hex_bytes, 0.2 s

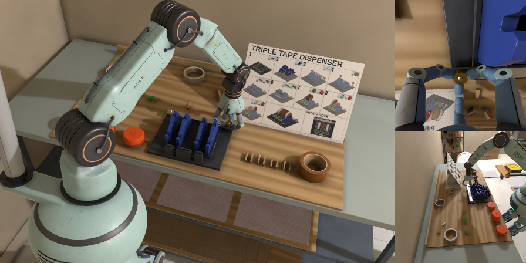R 154 996 1080, 0 100 0, -65 0 76, 20, tips 0 -18 131, 15 12 132, -15 6 131. Base. Camera 1035, 2 69 72, 100 -3 0

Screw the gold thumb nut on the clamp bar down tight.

7FC804803800800800F7180080080080080080080380D7FF800800800
